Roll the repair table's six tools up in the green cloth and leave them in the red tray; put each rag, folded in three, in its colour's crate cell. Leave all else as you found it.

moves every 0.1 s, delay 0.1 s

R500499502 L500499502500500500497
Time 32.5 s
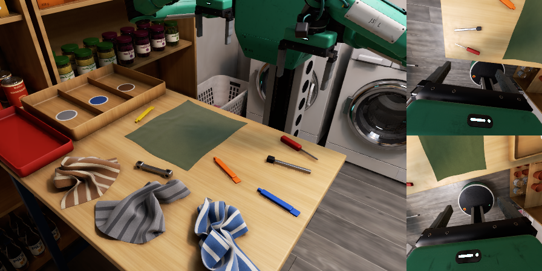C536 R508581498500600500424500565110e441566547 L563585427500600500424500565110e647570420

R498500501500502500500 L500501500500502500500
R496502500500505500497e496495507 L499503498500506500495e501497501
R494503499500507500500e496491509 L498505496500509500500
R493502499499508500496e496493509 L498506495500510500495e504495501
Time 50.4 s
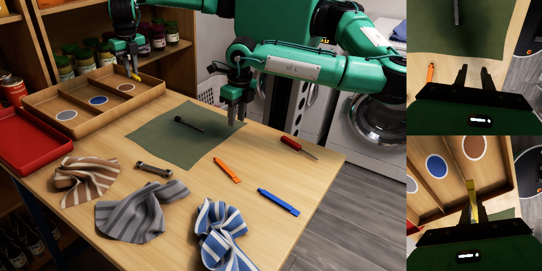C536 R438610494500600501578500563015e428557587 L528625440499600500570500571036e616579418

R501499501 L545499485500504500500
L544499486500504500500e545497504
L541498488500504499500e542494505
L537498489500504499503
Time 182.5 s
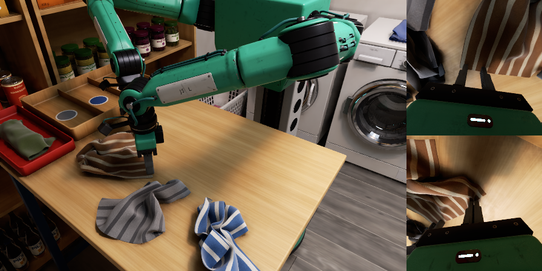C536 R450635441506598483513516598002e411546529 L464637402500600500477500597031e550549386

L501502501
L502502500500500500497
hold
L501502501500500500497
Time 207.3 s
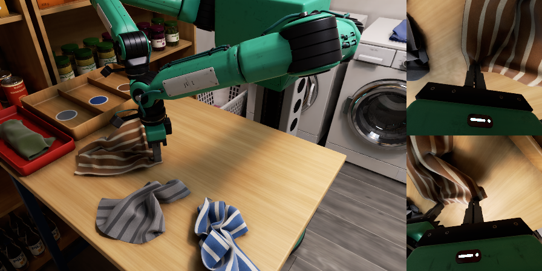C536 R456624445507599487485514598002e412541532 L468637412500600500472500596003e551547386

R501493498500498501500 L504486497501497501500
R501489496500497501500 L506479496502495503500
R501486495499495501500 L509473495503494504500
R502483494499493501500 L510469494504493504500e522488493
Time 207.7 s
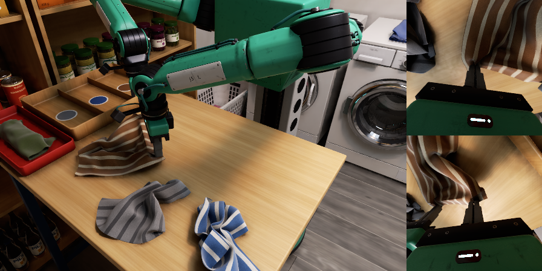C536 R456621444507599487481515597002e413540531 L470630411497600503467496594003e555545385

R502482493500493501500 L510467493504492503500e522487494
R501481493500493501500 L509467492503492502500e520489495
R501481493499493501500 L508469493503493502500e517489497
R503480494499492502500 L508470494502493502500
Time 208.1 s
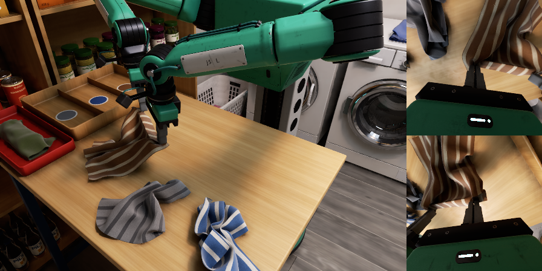C536 R456613441507599486470515594002e414537530 L474616407492599507457490590003e565539382

R504479494499492502500 L509472495500493501500
R505477494498491503500 L510473496499493501500
R504476493498491503500e505490496 L511474495498493502500
R503474493498491504500e506488496 L512474496498493503500
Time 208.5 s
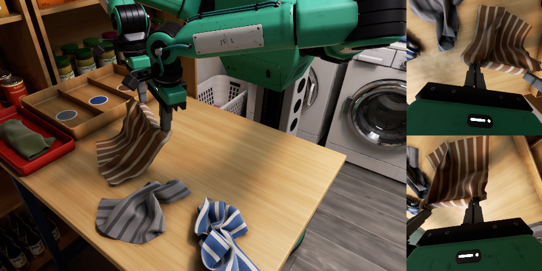C536 R458604438506599485458516589002e415534529 L477604405488599506448488584003e573533382

R504472492497490504500e506489496 L513472497497493504500
R504473493497490504500 L512472499497493504500
R503473494496491505500 L511472499497493504500e516483505
R502473495496492505500 L510473500497494504500
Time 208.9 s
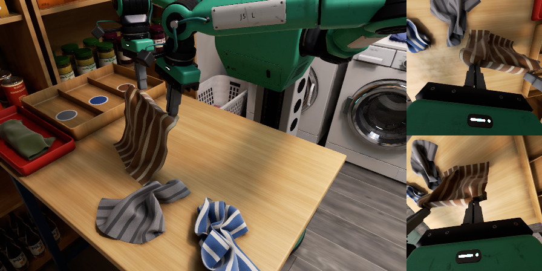C536 R459592434503598481444517581002e418529528 L483592404482598501440488579003e581526383

R502472496497493505500 L508473501497495503500
R502472498497495505500 L506472501497495503500
R501472498496496505500 L505471501497495504500
R499471499496496505500e506488505 L505470501496495505500e511486508
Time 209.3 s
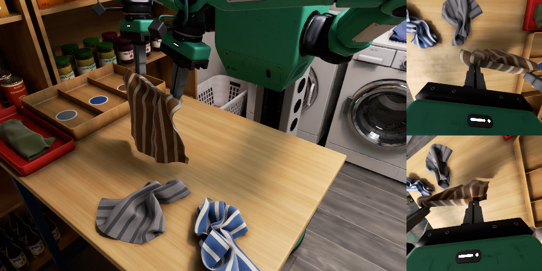C536 R460580432497597476435517574002e420525529 L485580404477597494434489574003e588519386

R499469499496496505500e506487505 L505469501496495505500e511484509
R500469499495496506500e506489504 L504470502496495505500e508486508
R499471498495496506500e506490504 L503472503497496504500e506488508
R499474499496497505500 L503473502497496504500
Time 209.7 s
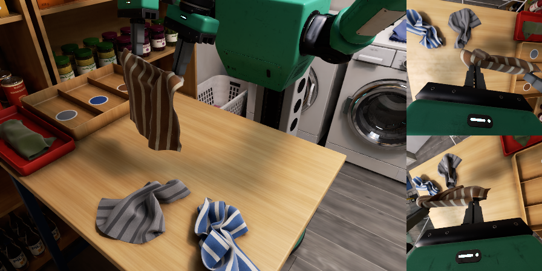C536 R459567431491594468429517569002e423519532 L487567404470595487430488570003e593513389

R499476499497498505500 L503476501497496504500
R499480499497498504500 L503479501497497503500
R500486500497499503500 L502484500498498502500
R500492501 L501491500499499502500
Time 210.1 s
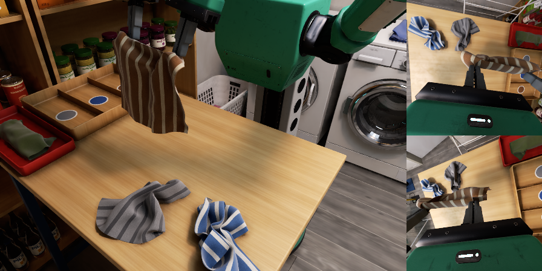C536 R459557430487592463426516566002e425515533 L488557405466592481427487567003e597509392

hold
hold
hold
hold
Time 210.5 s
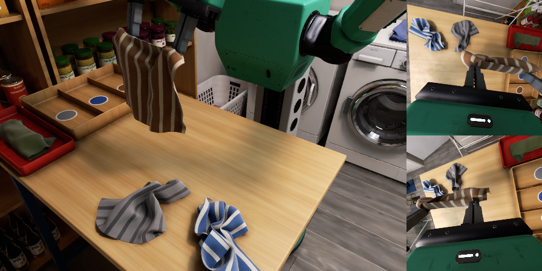C536 R458556430486592462426516566002e425515534 L488556405465592481427486567003e597508393

hold
hold
hold
hold
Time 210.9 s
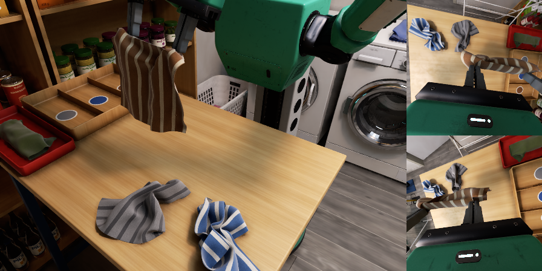C536 R459556430486592462426516566002e425515534 L488556405465592481427486567003e597508393

hold
hold
hold
hold
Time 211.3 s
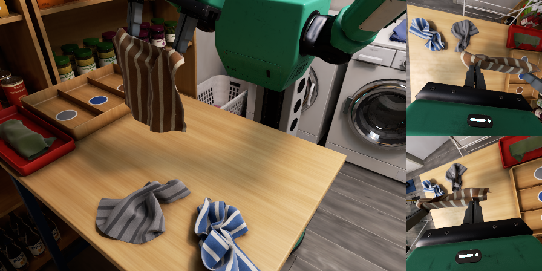C536 R459556430486592462426516566002e425515534 L488556405465592481427486567003e597508393

hold
hold
hold
hold
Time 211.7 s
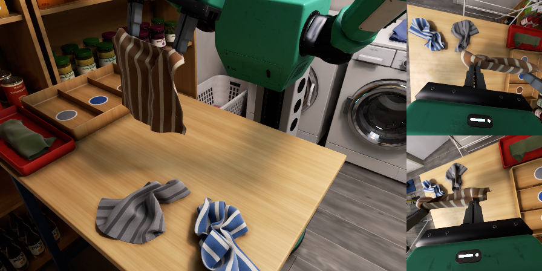C536 R459556430486592462426516566002e425515534 L488556405465592481427486567003e597508393

hold
hold
hold
hold
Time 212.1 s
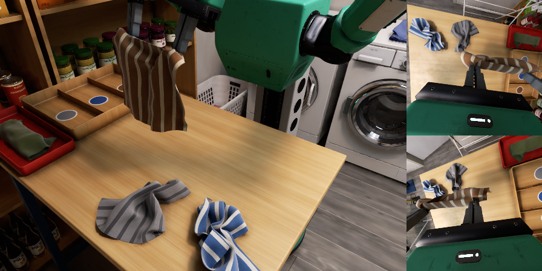C536 R459556430486592462426516566002e425515534 L488556405465592481427486567003e597508393

hold
hold
hold
hold
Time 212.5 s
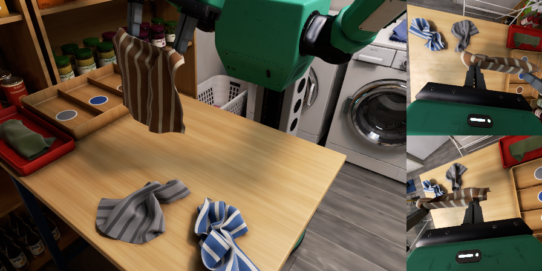C536 R459556430486592462426516566002e425515534 L488556405465592481427486567003e597508393

hold
hold
hold
hold
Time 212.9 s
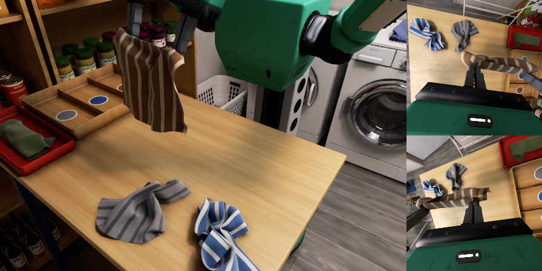C536 R459556430486592462426516566002e425515534 L488556405465592481427486567003e597508393

hold
R499510499501499500500 L500509499501500499500
R497520498502499499500 L498519497
R496527495502499499500e495510493 L496527495502500498500e491508494
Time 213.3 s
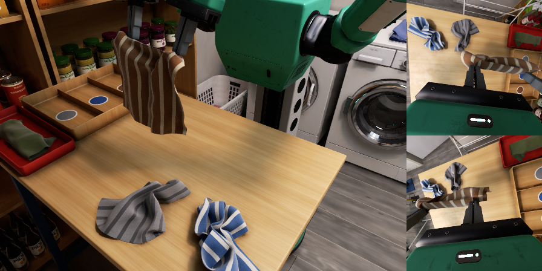C536 R458559430487592463426515565002e425516533 L488559404466592482427486567003e597509392

R496530494502498499500e495511491 L496530496502500497500
R496532495503498498500e493514490 L496532496502500498500
R497534496503499498500 L496534496503500498500
R498533497503499498500 L497534497503500497500
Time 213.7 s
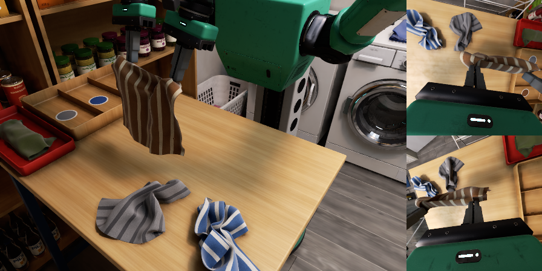C536 R456573427490594467425515564002e422521530 L485573402469594485427486567003e593513389

R499532498503499498500 L500532499503500497500
R502530502503499498500 L503529503503500498500
R506527507503499497500e496511496 L506527506503500498500e495510495
R509525511503499497500 L510526510503500497500e496508496
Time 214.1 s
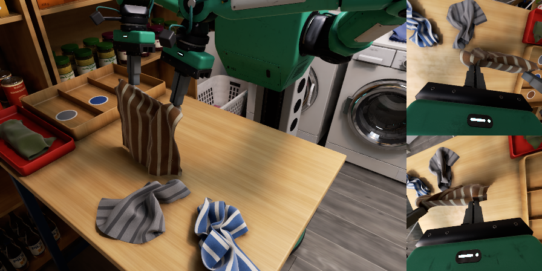C536 R456588427494596471424514564002e419527526 L485588402473596490426486566003e590520385

R511525513503500497500 L513525513503500497500e497508496
R512525513504500497500 L514525515503500497500
R512524514504500497500 L514525515504500497500
R513522514503500497500 L513523514503501497500
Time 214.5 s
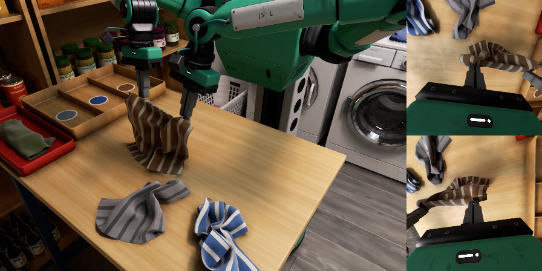C536 R461599432498597477425514564002e418531526 L490599407477597495426486566003e589523384

R513521514503499497500 L513521514503500497500
R513521515503499498500 L513520514503500497500
R513521516503500498500 L513520514503500498500e498506497
R514520516502500498500 L514520515503500498500
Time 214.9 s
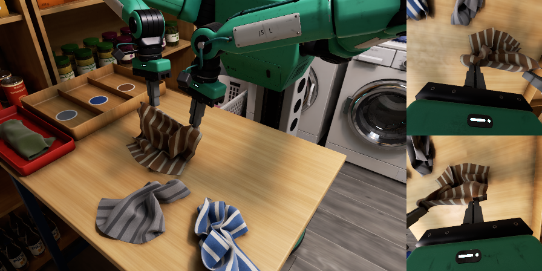C536 R466609438502598481425514564002e416535525 L496609413481598499426486565003e589527381

R515519516502499498500e498506499 L514518516502500498500
R515518517503500498500e499505497 L514517516502501498500
R515515516502500498500e498506498 L514515517502500498500
R516513516502499498500e498506498 L515513517502500498500
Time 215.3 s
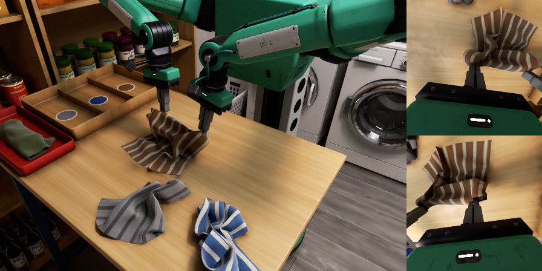C536 R472618445505599485425514565002e415538525 L501617420484599503426486565003e588529381

R517513518502500498500e499505498 L515513519502500498500
R518512520502500498500 L516512520502500498500
R519511521 L518511520502500498500
R519510521502500499500 L519510520
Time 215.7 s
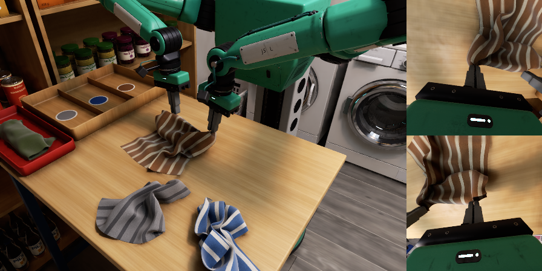C536 R479624453508599487425515565002e415540524 L508623428487599506425486565003e587530380

R518510521502500499500 L519510521501500499500e495500501
R516509519501499499500 L517510519502500499500e494500501
R515507518501499498500 L515508517
R513506515 L514507514501500499500
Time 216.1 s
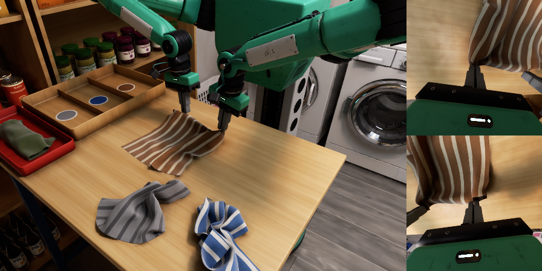C536 R487628462510599489425514565002e414541523 L515628437488599508425486564003e585530380

R510505511501500499500 L512505510
R505502505501500500500 L506502506
R502500502
hold
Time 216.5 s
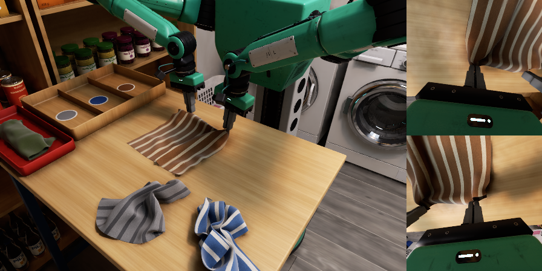C536 R490630465511599490425514565002e414543522 L519630441489599509425486564003e584531380

L501499500500500499500
hold
hold
R503505504502500503500 L504505504498500498500
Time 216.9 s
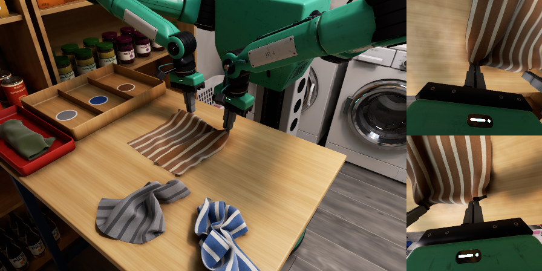C536 R490630466511599490425514565002e414543522 L519630441490599509425486564003e584531380

R506510507504500505500e508496480 L506511507496500496500
R507513507505500505500 L507513508495500495500
R506513506504500504500 L507511508496500495500
R505510505502500503500 L506508506
